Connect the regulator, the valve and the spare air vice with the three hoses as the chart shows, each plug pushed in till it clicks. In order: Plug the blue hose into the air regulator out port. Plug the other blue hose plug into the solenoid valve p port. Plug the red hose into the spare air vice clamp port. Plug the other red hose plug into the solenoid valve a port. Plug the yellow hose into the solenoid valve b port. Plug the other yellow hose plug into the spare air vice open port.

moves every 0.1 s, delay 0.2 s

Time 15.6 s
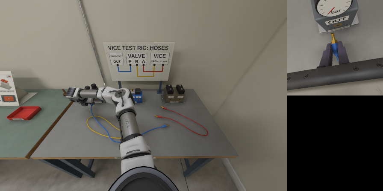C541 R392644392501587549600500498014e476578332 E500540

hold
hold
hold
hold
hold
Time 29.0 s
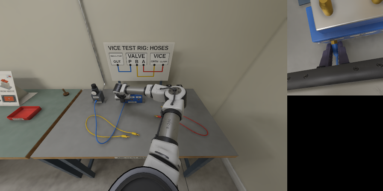C541 R459644401500588547600500501014e534572328 E500540

R501501503
R501501501
R501501499
hold
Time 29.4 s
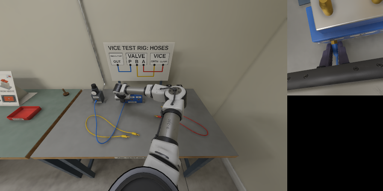C541 R459644401500588548600500501014e535571327 E500540

hold
hold
hold
R501501498
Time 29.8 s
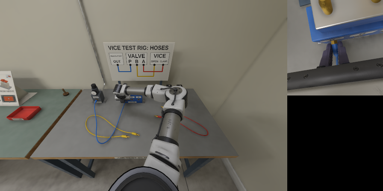C541 R460644401500587549600500501014e535571327 E500540

hold
hold
R500500500500500500500
hold
hold
hold
R500500500500500500514
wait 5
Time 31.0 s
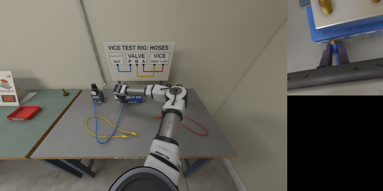C541 R459644401499587550600500501028e535571327 E500540

R500499499
R501490493
R502478485
R506470478500492500500
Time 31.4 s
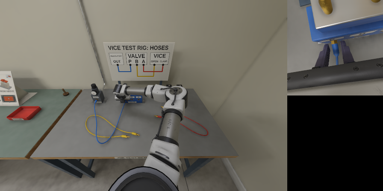C541 R459644401499587550600500501028e535571327 E500540

R512470475500483500500
R520478476499475500500
R525486477499471500500
R528494479500469500500
